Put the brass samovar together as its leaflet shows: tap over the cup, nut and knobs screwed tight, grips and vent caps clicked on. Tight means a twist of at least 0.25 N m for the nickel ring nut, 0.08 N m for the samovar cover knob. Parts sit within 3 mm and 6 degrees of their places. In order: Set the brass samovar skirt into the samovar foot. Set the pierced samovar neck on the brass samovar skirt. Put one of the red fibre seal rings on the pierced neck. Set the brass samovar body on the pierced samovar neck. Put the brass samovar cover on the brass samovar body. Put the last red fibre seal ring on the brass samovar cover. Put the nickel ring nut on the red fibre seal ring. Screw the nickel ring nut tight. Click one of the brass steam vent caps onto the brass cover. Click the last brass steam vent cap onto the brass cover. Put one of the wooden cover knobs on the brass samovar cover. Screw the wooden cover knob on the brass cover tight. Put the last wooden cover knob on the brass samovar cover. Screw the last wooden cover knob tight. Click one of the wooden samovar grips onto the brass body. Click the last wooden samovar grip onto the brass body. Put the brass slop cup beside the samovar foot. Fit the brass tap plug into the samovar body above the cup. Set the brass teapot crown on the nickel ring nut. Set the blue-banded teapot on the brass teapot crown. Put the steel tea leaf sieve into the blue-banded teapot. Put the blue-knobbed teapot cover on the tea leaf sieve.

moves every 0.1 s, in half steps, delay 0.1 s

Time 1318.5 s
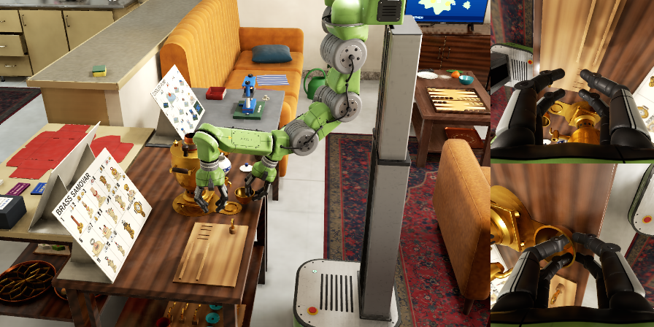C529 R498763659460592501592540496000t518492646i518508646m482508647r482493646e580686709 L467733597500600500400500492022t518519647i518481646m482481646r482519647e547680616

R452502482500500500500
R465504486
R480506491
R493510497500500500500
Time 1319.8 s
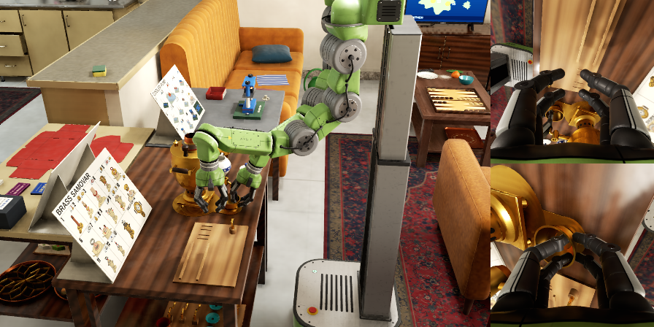C529 R487766654461592502592539496000t518492646i518508646m482508647r482493646e571684702 L467733597500600500400500492022t518519647i518481646m482481646r482519647e547680616

Rt500499500i500501500m500501500r500499500
Rt500499500i500501500m500501500
Rt500498500i500502500m500502500r500499500
Rt500498499i500502499m500502499r500498499
Rt500494499i500506499m500506499r500494499
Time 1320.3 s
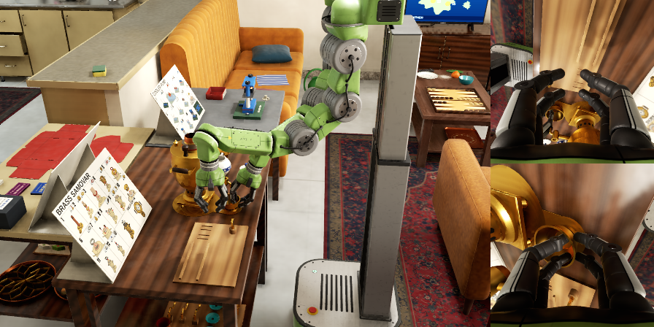C529 R487766654461592502592539496005t518490647i518510647m482511647r482490647e571684702 L467733597500600500400500492022t518519647i518481646m482481646r482519647e547680616

Rt501493500i500506500r500492499
Rt501495500r500494500
Rt500499501r500498501
hold
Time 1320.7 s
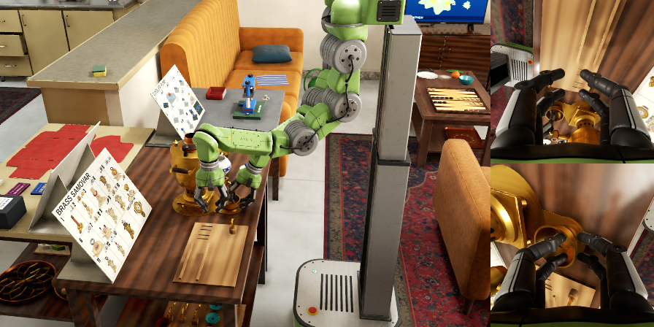C529 R487766654461592502592539496017t518483647i518516646m482516646r482483647e571684702 L467733597500600500400500492022t518519647i518481646m482481646r482519647e547680616

hold
R504496501
R509484503
R512468502
R517452505
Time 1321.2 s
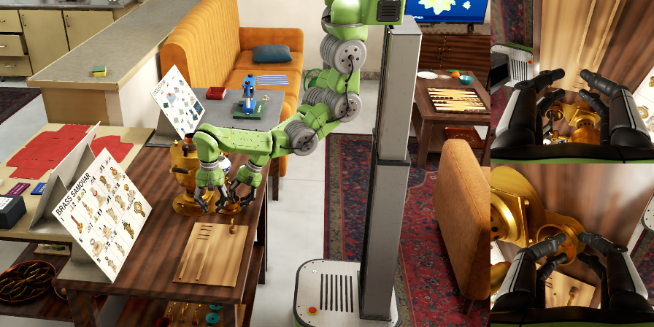C529 R488762654461592502592539496016t518484647i518516646m482516646r482484647e573684704 L467733597500600500400500492022t518519647i518481646m482481646r482519647e547680616

R521444515500500498500t500497500i500503501m500502501r500497500
R525446538499502496500t500493500i500507501m500506501r500493500
R527450564499504494500i500506500m500506500
R527458587499504492500
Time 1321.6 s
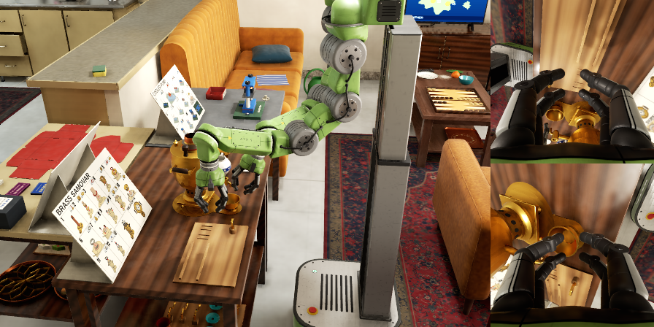C529 R492750662463593501593537494027t518478647i518521647m482521647r482478647e579683711 L467733597500600500400500492022t518519647i518481646m482481646r482519647e547680616

R523462602498504490500r500499500
R512468609498506490500t500495500i500507500m500506500r500494500
R503476613500506488500t500489500i500512500m500512500r500489500 L507500503
R493482615500508488500t500485500i500516500m500516500r500484500 L513508508500504500500
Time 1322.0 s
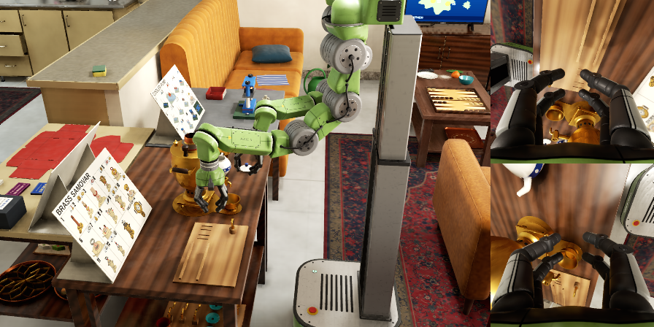C529 R494743685470595500595530491040t518472647i518528647m482527647r482472647e587682719 L468733597500600500400500492022t518519647i518481646m482481646r482519647e547680616

R487486614500508486500t500483500i500517500m500518500r500482500 L523516516500506500500
R485490616500508486500t500483500i500518500m500518500r500482500 L534522523500510500500
R485494616500508486500t500483500i500518500m500518500r500482500 L541526528500512500500
R485500616500508486500t500484500i500517500m500517500r500483500 L542530532500512500500
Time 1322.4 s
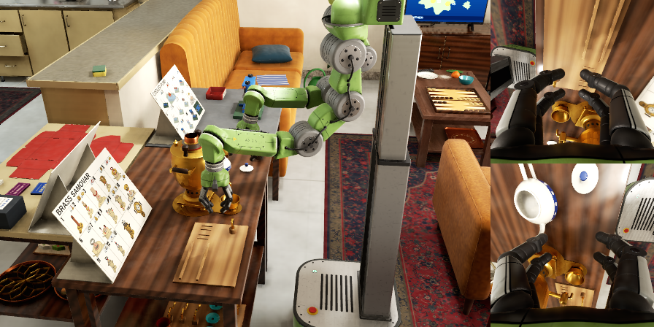C529 R490740709480598500597520485084t518450647i518549647m482549647r482451647e584680721 L473737602500600500400500499022t518519647i518481646m482481646r482519647e553683619

R483504616500508488500r500489499e417484514 L542530532500512500500
R483510616500508488500e411478523 L541528530500512500500e501514508
R483516614500508486500e402480531 L537526526500512500500e499514506
R482522610502508486500 L530522519502510500500e488508504
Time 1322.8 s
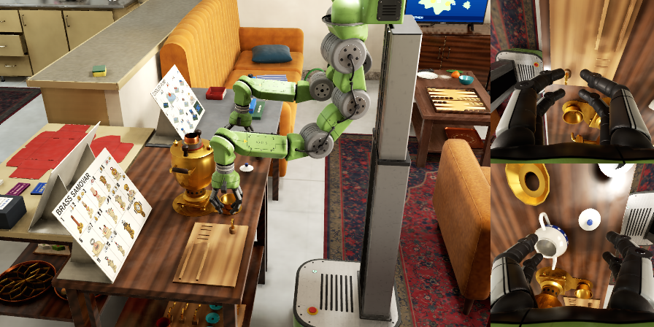C529 R485742734490600499597509480105t518440647i518560647m482560647r482440647e573676725 L481743608500600499400500508022t518519647i518481646m482481646r482519647e562687622

R483522602502508488500 L518512513
R488520585500506490500 L511508506500502500500
R493516566501504492500
R497510545501504496500
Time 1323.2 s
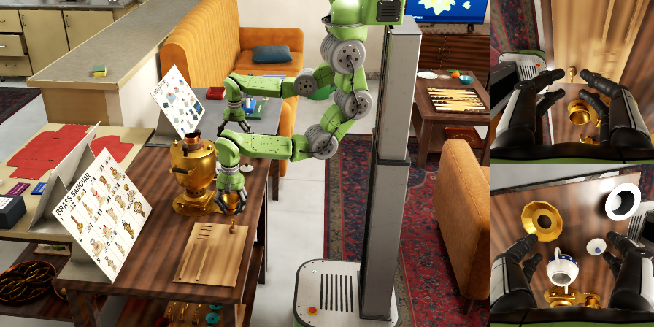C529 R481746752499600499597501475105t518439647i518560647m482560647r482440647e561674731 L483745610500600500401500511022t518519647i518481646m482481646r482519647e564687622

R500506526
R504502512502502500500
hold
hold
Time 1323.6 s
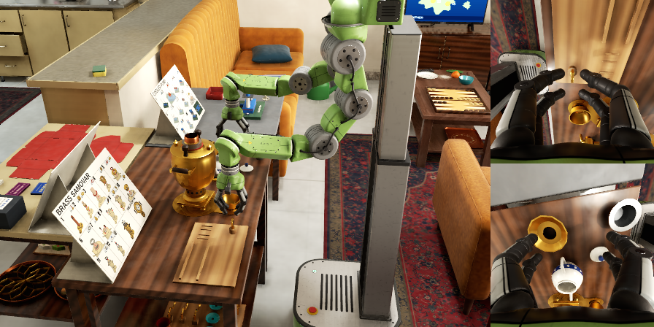C529 R480747756500600500597500474105t518439647i518560647m482560647r482440647e559673733 L483745610500600500401500511022t518519647i518481646m482481646r482519647e564687622

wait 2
R506502499
hold
R506504497 L504502497
hold
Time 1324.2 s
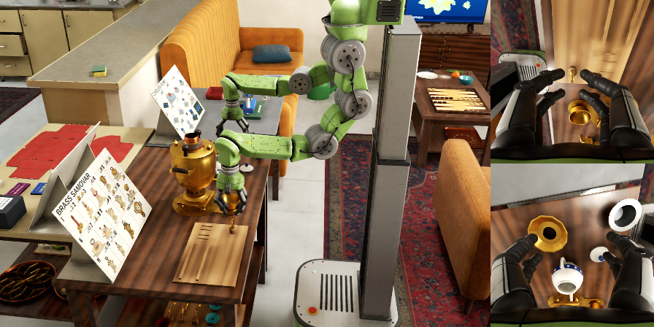C529 R480747756500600500597500474105t518439647i518560647m482560647r482440647e559673733 L483745610500600500401500511022t518519647i518481646m482481646r482519647e564687622

hold
hold
L504518499500502500500
R506500499 L504536499500504500500
